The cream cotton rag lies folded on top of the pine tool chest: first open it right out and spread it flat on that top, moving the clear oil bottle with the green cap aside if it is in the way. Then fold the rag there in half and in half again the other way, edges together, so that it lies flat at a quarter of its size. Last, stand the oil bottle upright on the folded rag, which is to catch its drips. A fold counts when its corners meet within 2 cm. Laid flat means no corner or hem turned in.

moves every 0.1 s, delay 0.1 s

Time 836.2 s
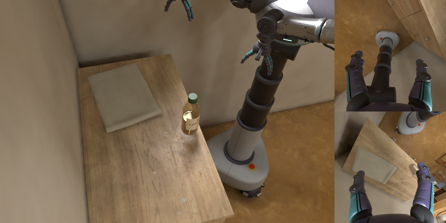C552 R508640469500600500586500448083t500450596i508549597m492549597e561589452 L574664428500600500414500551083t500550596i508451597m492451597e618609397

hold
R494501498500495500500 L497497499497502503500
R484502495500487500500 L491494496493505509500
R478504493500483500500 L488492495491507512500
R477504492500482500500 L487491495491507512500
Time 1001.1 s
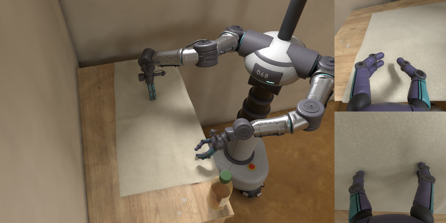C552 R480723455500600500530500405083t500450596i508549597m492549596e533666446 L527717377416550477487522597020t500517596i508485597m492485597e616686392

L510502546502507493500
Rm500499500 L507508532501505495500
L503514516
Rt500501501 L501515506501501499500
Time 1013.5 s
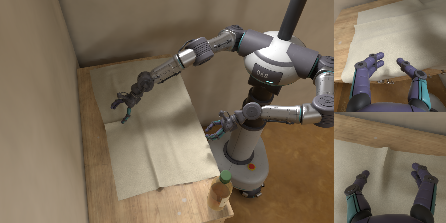C552 R451717417436569466447493585070t500459596i508540597m492540597e527667450 L535710390418555483494521598020t500516596i508485597m492485597e624676389

R498515500499500501500
R500510500
R500505500
hold
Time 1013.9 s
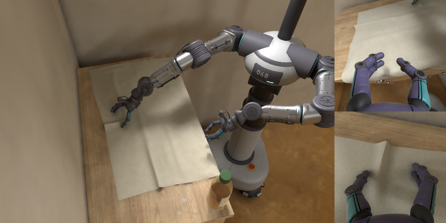C552 R450723417435568466448493585070t500459596i508540597m492540597e526671451 L535710390418555483494521598020t500516596i508485597m492485597e624676389

hold
Rt500499500i500502500m500501500
R500501500499501500500t500495500i500505500m500505500
Rt500490499i500508500m500510499
Rt500489499i500507500m500511499
Rm500509499
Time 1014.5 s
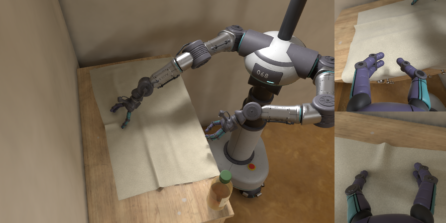C552 R450723417435567465449494586083t500453596i508547597m492547597e526671451 L535710390418555483494521598020t500516596i508485597m492485597e624676389

Rt500497499
R497501499499500501500m500499500
R493501498498499503500t500501500m500496501
R491501498498499505500t500502501m500496501
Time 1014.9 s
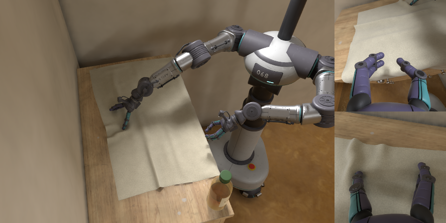C552 R450723417435567465449495586083t500447595i508549597m492553596e525672451 L535710390418555483494521598020t500516596i508485597m492485597e624676389

R491500498498499505500m500497500
R491501498498500504500t500503501m500498499
R490501498497500504500t500503501m500499497
R490501498497499505500t500503501
